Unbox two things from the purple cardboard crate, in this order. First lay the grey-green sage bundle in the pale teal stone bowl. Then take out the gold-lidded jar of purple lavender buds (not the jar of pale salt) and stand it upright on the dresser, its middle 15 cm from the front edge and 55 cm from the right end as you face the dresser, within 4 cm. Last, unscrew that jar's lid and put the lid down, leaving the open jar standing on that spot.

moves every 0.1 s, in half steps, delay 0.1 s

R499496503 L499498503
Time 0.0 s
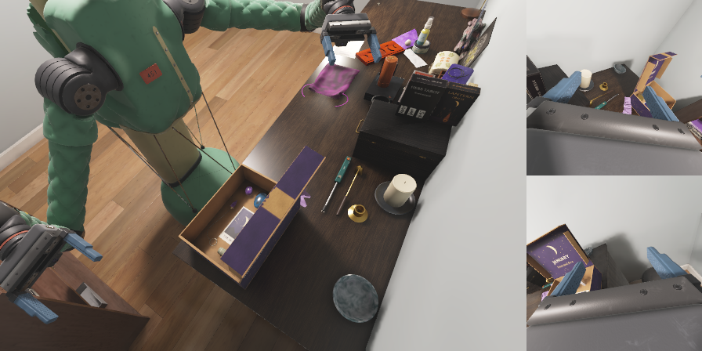C557 R404617270583525450445520419110e298708331 L548601397513528405403486483110e533650557

R506494505501496497500
R517490510502488492494
R536482517504474485500
R554470526509462477495
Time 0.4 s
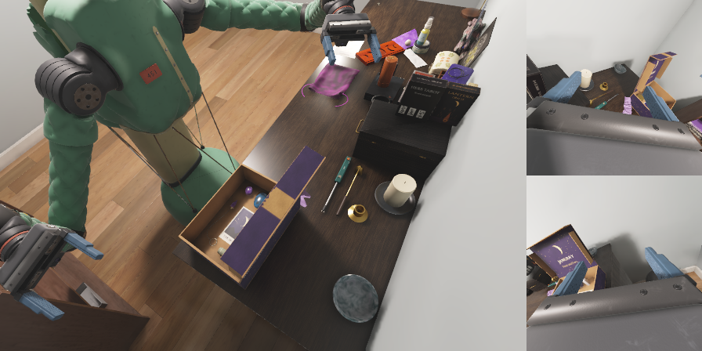C557 R410615272591519463459526413099e301709330 L548601397513528405403486483110e533650557

R564462533509454474500
R569456540509450474495
R569452547510448476500
R571450553512448479493
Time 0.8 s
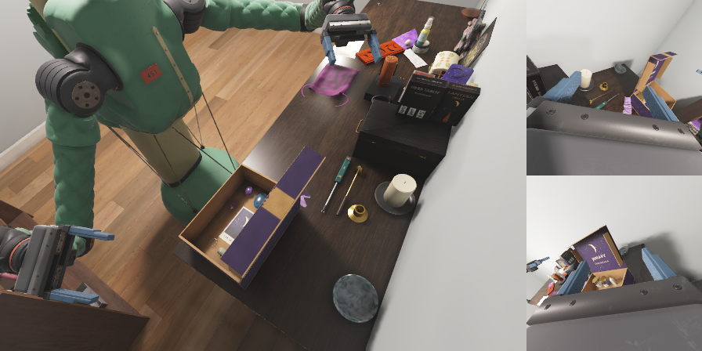C557 R423607279600505495493537407094e312709323 L548601397513528405403486483110e533650557

R570448559513448484500
R571442568514444485494e588480441
R570442573515446494500e589470439
R569442576516446501493
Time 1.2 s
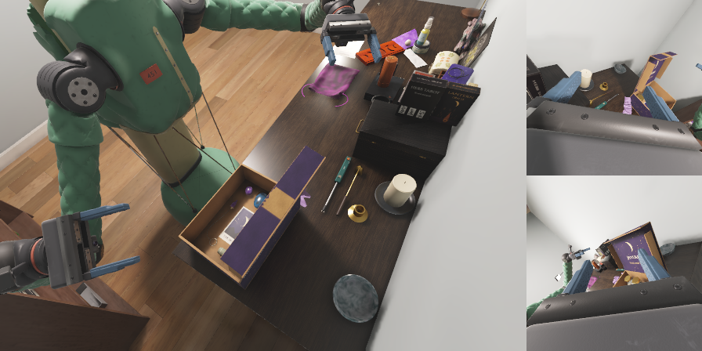C557 R441595295592495538536547419074e329704311 L548601397513528405403486483110e533650557

R565444577515450511500
R561452574518456522494
R560456573517462532500e552416420
R559462571516468540493e551406423 L497496502
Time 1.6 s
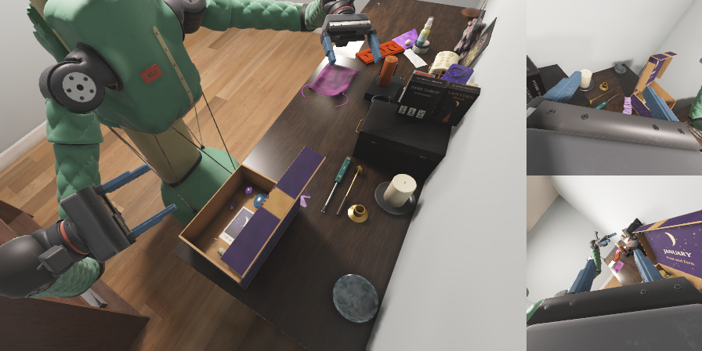C557 R453586308578501562549562438068e342689295 L548601397513528405403486483110e533650557

R553472566513476547500e543402429
R548478562511484551494
R546488556509494555500
R542498551505504557493
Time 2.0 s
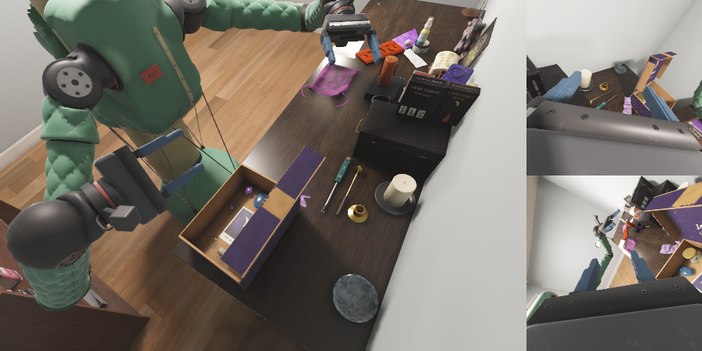C557 R464582321565522573529581450055e349667281 L548601397513528405403486483110e533650557

R538512544499512559500e527404457 L498496504
R533522538495518559494e529412465
R530534530488524557500e528418471
R523544523483530553497e527426476
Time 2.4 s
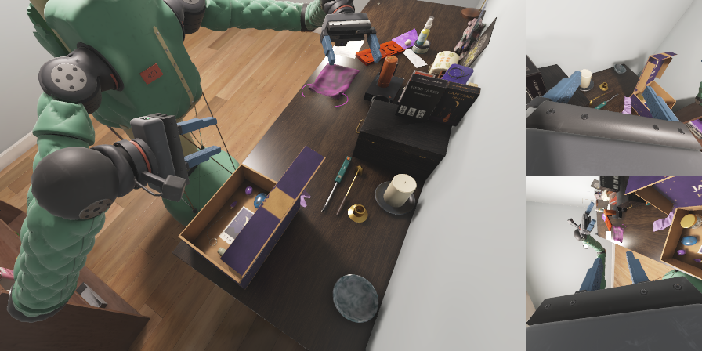C557 R473588330557554562482582446039e353647273 L548601397513528405403486483110e533650557

R516556513477532548500
R511564505471532542500
R502572496465532537500
R495580489460528530500
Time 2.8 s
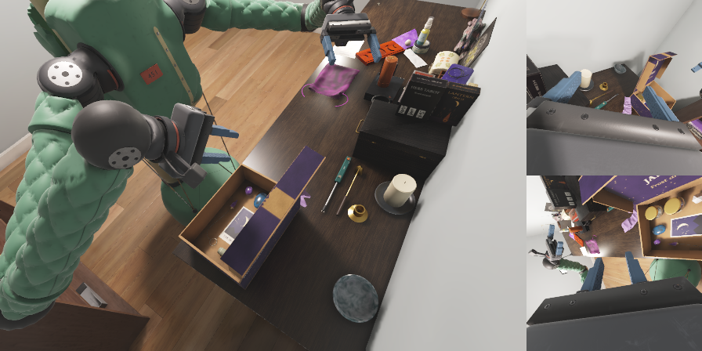C557 R475601330549578539450562440039e357635269 L548601397513528405403486483110e533650557

R487586477457522525500
R480590470456516521500
R474594462455510516500
R469600456455502516500
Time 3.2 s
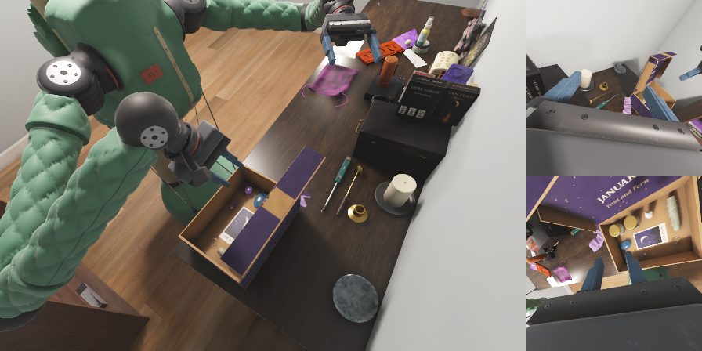C557 R471624323537593501433528431039e354632269 L548601397513528405403486483110e533650557

R467594452458494517500
R466592451461488517500
R466590448465486519500
R465590446466484521500
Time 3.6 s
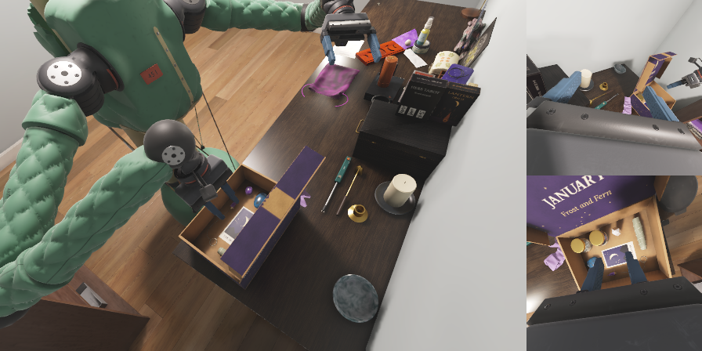C557 R464644312525594478438498421039e345633269 L548601397513528405403486483110e533650557

R470572453472484519500
R477550467480488514500
R488524482490494507500
R494508495495498503500
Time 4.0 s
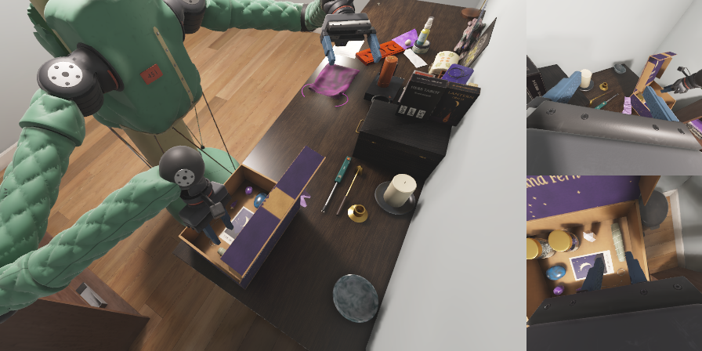C557 R460654305519593468445484418039e339634270 L548601397513528405403486483110e533650557

hold
hold
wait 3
R499494503
hold
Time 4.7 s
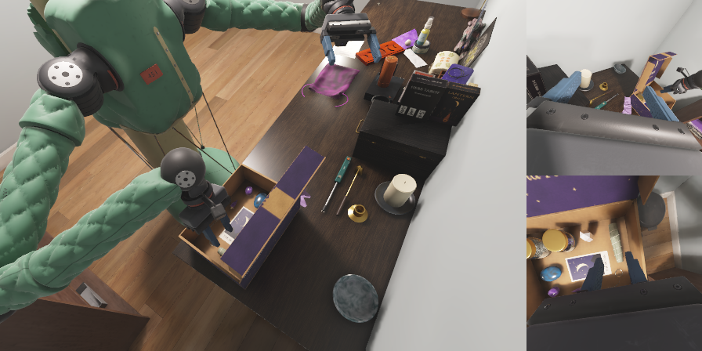C557 R460654305519593467445483418039e340634270 L548601397513528405403486483110e533650557

hold
hold
R497504499499500498500
R496516498497500499500
R495532493494500499500
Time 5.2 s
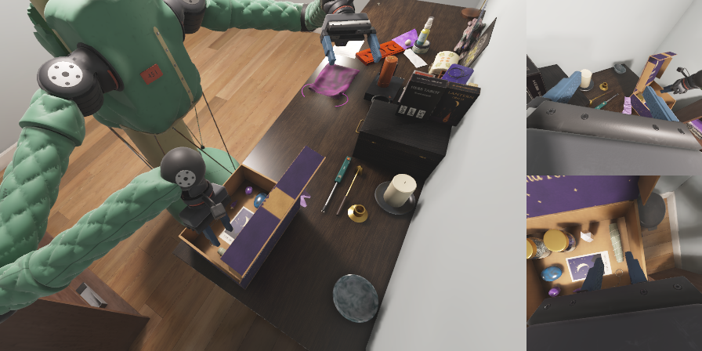C557 R460655305519592467445482418039e339634270 L548601397513528405403486483110e533650557

R496544491493500497500
R496550488
R498552487497500499500
R500550486
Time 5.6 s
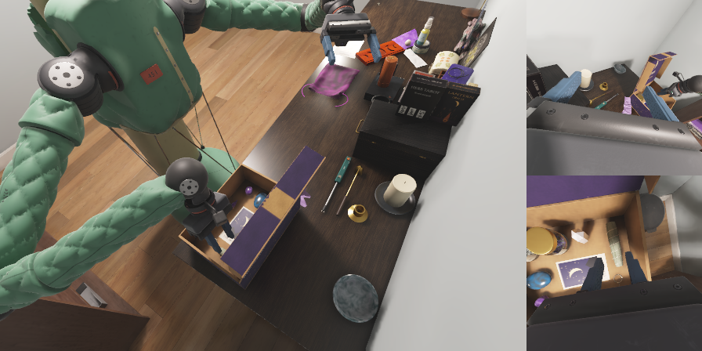C557 R459665303520591464445480419039e335637271 L548601397513528405403486483110e533650557

R499546488
R499536491
R501526494
R499516496
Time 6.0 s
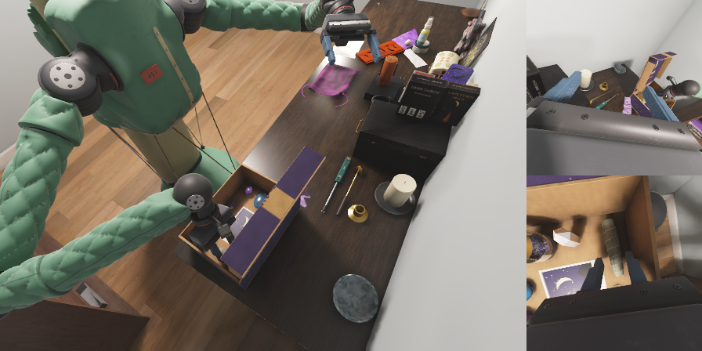C557 R460675300520591463445480419039e333639272 L548601397513528405403486483110e533650557

R499510498
hold
hold
R498496501499500498481
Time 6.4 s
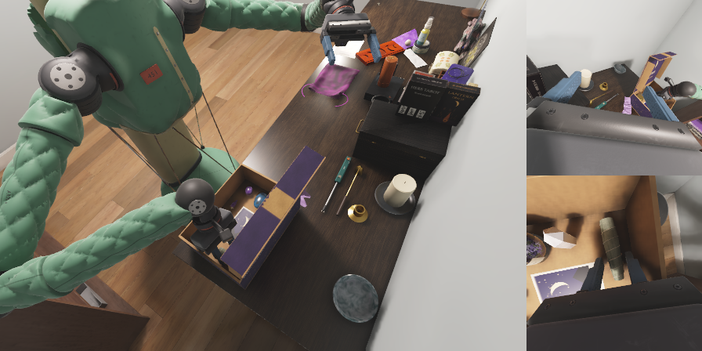C557 R460677299520591463445480419039e333639272 L548601397513528405403486483110e533650557

hold
hold
hold
hold
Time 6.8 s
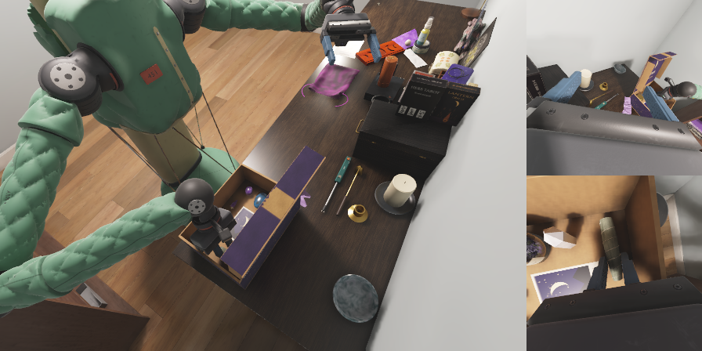C557 R460677299521591463445480419024e332639272 L548601397513528405403486483110e533650557

hold
R501488504500500500494
R500478507
R498462511e517490496
R496446515
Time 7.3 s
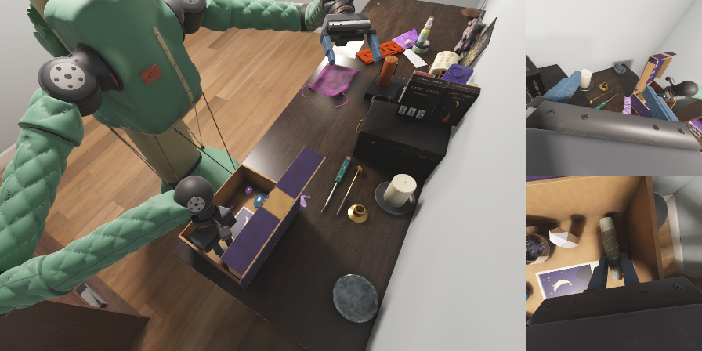C557 R460673300521591463445480419024e333638271 L548601397513528405403486483110e533650557

R494430516500498500500
R489426515502494499500
R479426505502490496500
R470428492504484495500
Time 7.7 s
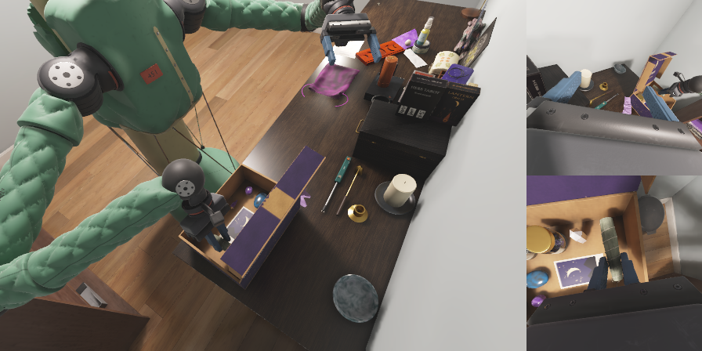C557 R457657302524591465449481416024e332633270 L548601397512528405403486483110e533650557

R462434473506478491500
R458446456508476490500
R459458444506474491500
R466464433506474491500 L500498500
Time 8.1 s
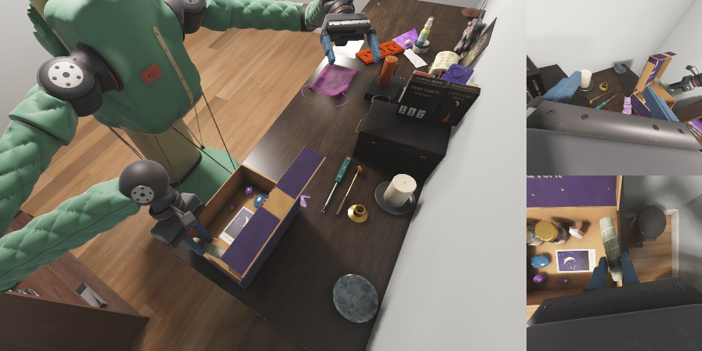C557 R449647294534590474462487408024e312620273 L548601397513528405403486483110e533650557

R481476426505474489500
R498488423505476489500
R524500425505476489500
R547508427505476489500 L501498504
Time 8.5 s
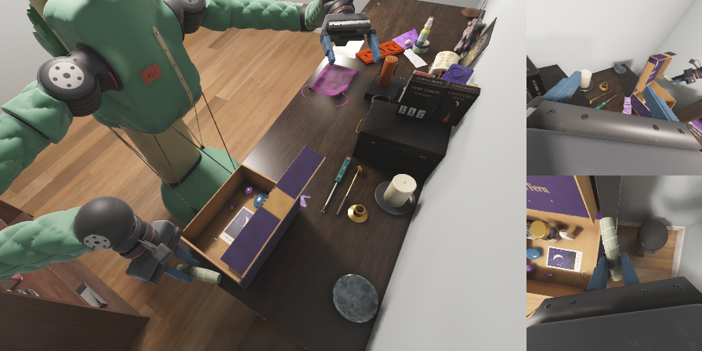C557 R449644278545588485480494402024e300613277 L548601397513528405403486483110e533650557

R563512432505474489500
R572512438505474489500e560542481
R580510450504474488500e573542479
R580510462504476488500e577548481 L498498504
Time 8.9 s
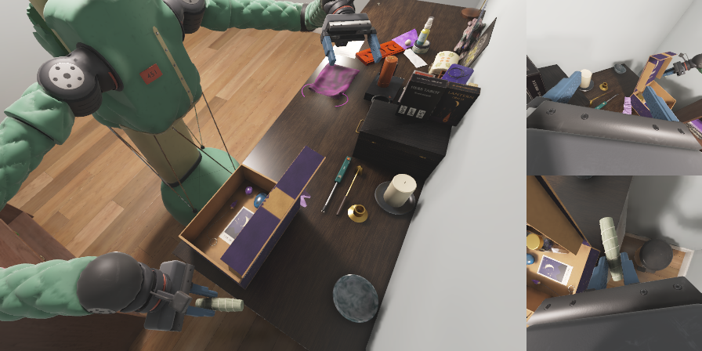C557 R466648262554584500501499400024e310620274 L548601397513528405403486483110e533650557

R582512468505476489500
R586516473503478491500
R593516480503478491500 L499496503
R594514489502476492500
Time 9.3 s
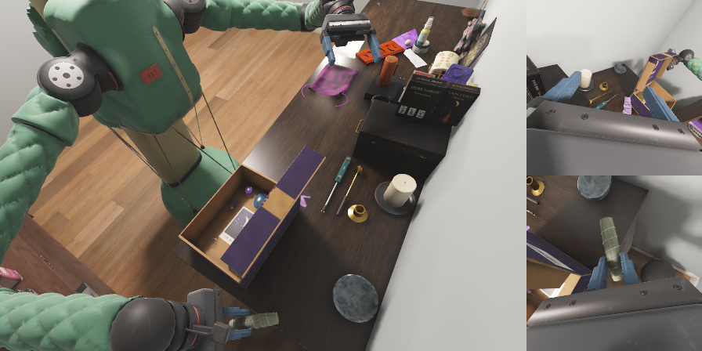C557 R482652257558581511516502401024e328630271 L548601397513528405403486483110e533650557

R597512503500476490500
R598508515500478490500
R599506524500478490500
R597508528500478490500
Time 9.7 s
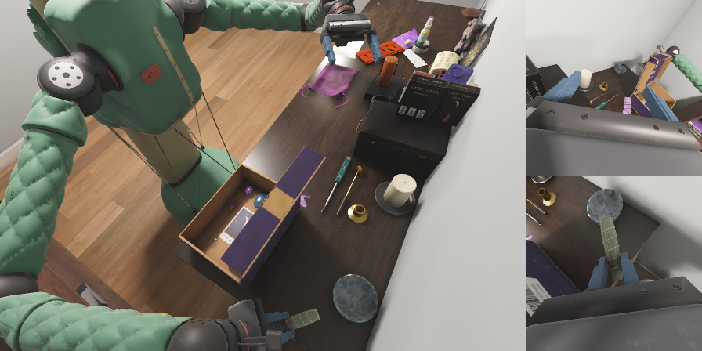C557 R506655259561576524535501407024e349639270 L548601397513528405403486483110e533650557

R594512530500480490500
R594512535500480490500
R583510535500482493500
R573510535500484493500
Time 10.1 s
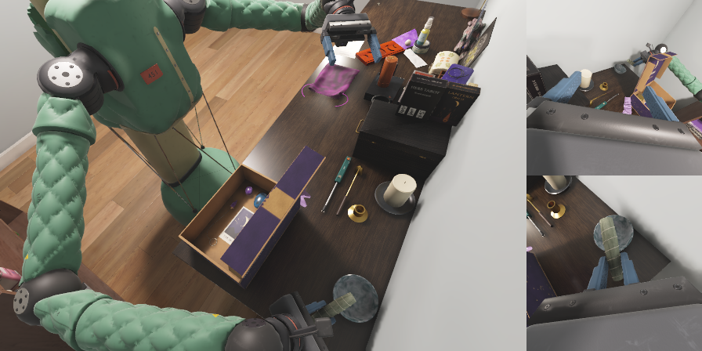C557 R526659266561572534549499413024e369646273 L548601397513528405403486483110e533650557

R553506524498488494500
R530502516499492496500
R513498508
R502498503
